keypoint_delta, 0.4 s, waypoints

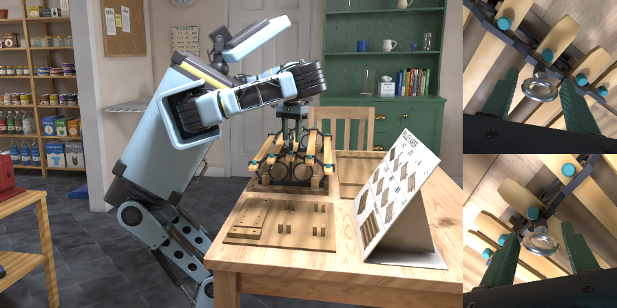R 214 296 1471, 0 100 0, -69 0 73, 48. L 333 296 2019, 0 100 0, 98 0 20, 48. Base. Camera 1250, 0 23 97, 100 2 0

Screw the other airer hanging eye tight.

R499500500482500547521500454 L500500500447501510554501489 B500500500
